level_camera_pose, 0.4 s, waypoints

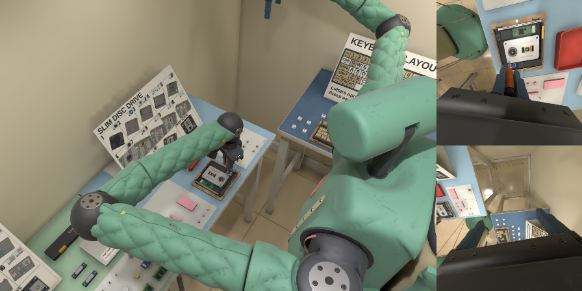R 215 752 1288, 0 100 0, 44 0 90, 110. L 42 1076 781, 0 100 0, -56 0 83, 16. Camera 1978, 0 78 63, 100 0 0
R554688572500600500544500590110 L510769445500600500444500583016

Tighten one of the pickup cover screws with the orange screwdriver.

L511769445500600500401500510009
